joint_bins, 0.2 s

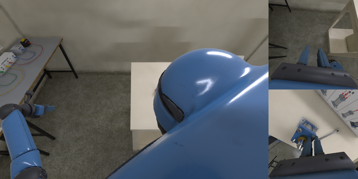R joints 95 49 43 0 -93 88, 24 -832 167, 0 0 -100, -5 -100 0, 12. L joints -10 40 60 26 -77 132, 722 9 208, 31 -48 -82, -84 -54 0, 30. Torso joints 842. Base. Head -48 52. Camera 80 -56 876, 41 -46 -79, -74 -67 0

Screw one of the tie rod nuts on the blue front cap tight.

128 128 129 128 128 129 0 128 128 128 128 128 128 82 128 128 128 128 128 128
